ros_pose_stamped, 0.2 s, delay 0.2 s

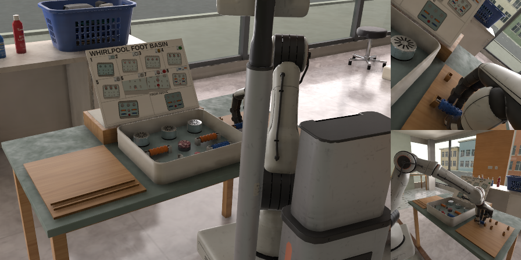R 668 -205 27, 4 1 -100, 98 19 4, 23, tips 21 44 177, 34 87 179, 9 88 179, -14 57 94, -31 56 84. Base. Camera -795 582 754, 84 -34 -42, -36 -93 2
pose: {position: {x: 0.6676, y: -0.2053, z: 0.0271}, orientation: {x: 0.638, y: 0.770, z: 0.016, w: 0.011}}
gripper: {position: 0.0225}
thumb: {thumb_x: 0.0212, thumb_y: 0.0436, thumb_z: 0.1773}
index: {index_x: 0.0342, index_y: 0.0873, index_z: 0.1786}
middle: {middle_x: 0.0094, middle_y: 0.0875, middle_z: 0.1786}
ring: {ring_x: -0.0139, ring_y: 0.0569, ring_z: 0.0938}
little: {little_x: -0.0305, little_y: 0.0556, little_z: 0.0842}
base: {forward: 0.0000, left: 0.0000, turn_left: 0.000}

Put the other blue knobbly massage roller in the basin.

pose: {position: {x: 0.6668, y: -0.2060, z: 0.0326}, orientation: {x: 0.637, y: 0.771, z: 0.015, w: 0.012}}
gripper: {position: 0.0065}
thumb: {thumb_x: 0.0225, thumb_y: 0.0563, thumb_z: 0.1732}
index: {index_x: 0.0325, index_y: 0.0827, index_z: 0.1758}
middle: {middle_x: 0.0087, middle_y: 0.0824, middle_z: 0.1754}
ring: {ring_x: -0.0138, ring_y: 0.0573, ring_z: 0.0871}
little: {little_x: -0.0290, little_y: 0.0570, little_z: 0.0780}
